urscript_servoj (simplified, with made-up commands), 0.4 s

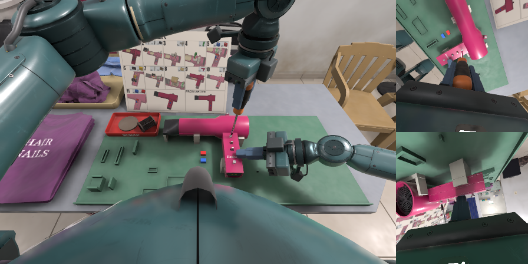R joints 44 74 -78 125 122 -20 -69, 354 -124 93, 24 86 -46, -96 27 0, 0. L joints 98 -5 -84 75 96 -97 -52, 421 -107 238, 1 0 -100, 74 -67 1, 29. Torso joints 408. Base. Head 0 52. Camera 104 0 509, 62 0 -78, 0 -100 0
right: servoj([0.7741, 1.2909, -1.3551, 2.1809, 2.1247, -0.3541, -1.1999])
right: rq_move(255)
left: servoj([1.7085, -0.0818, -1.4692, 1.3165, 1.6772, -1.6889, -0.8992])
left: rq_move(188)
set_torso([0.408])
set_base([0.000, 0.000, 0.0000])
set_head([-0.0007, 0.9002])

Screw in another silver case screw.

right: servoj([0.7790, 1.2887, -1.3636, 2.1771, 2.1110, -0.3575, -1.1869])
left: servoj([1.7289, -0.0847, -1.4958, 1.2991, 1.7033, -1.6676, 0.0486])
left: rq_move(255)
